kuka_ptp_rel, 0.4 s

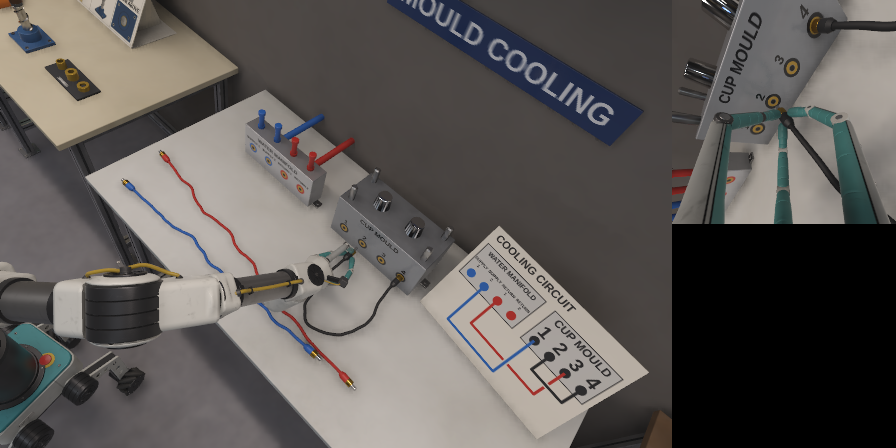R joints -10 124 -24 79 -114 -12 65, 680 -717 54, 86 -20 -47, -46 11 -88, 14, tips 0 -12 198, 13 5 199, -13 5 199. Torso joints 205. Base. Camera 62 -832 1030, 57 16 -81, 49 -85 18

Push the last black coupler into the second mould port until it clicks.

PTP_REL {A1 -4.20, A2 3.35, A3 0.11, A4 -1.81, A5 -0.20, A6 -2.08, A7 4.67}
GRIP(0.0)
SET_index({index_x -0.1, index_y 1.0, index_z -0.1})
